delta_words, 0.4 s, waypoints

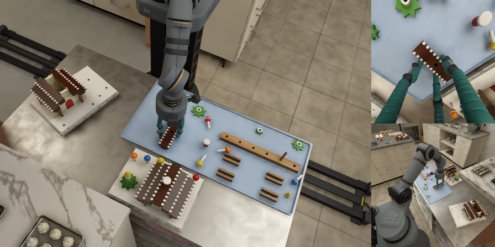R 24 981 566, 0 100 0, 91 0 -42, 54. Base. Camera 1008, 7 85 52, 100 -8 0

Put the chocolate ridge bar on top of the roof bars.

R left 4 up 43 ccw 1 close 5
